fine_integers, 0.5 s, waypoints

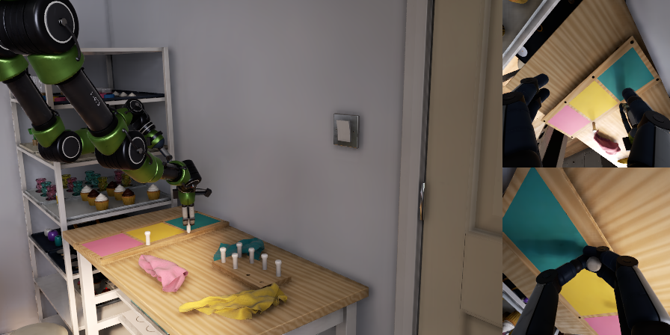R 614 166 832, 13 23 -97, -41 -87 -26, 0, tips 0 0 142, 12 4 144, -12 3 143. L 602 382 984, 0 0 -100, 70 -71 0, 109, tips 0 64 146, 12 -62 147, -12 -63 147. Base. Camera -204 -1303 1383, 59 78 -21, 80 -60 -3
61418,16587,83235,-28177,6311,-1101,0,0,-3,14193,1151,405,14432,-1152,275,14340,60158,38171,98381,29037,11967,20,10933,0,6383,14565,1151,-6230,14663,-1152,-6291,14660,0,0,0

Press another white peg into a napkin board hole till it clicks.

61161,16428,82098,-28178,6288,-1075,0,0,908,13746,1152,-333,14042,-1151,-334,14078,60231,38203,98327,29043,11969,11,10931,0,6412,14558,1152,-6270,14654,-1151,-6264,14649,4,3,1
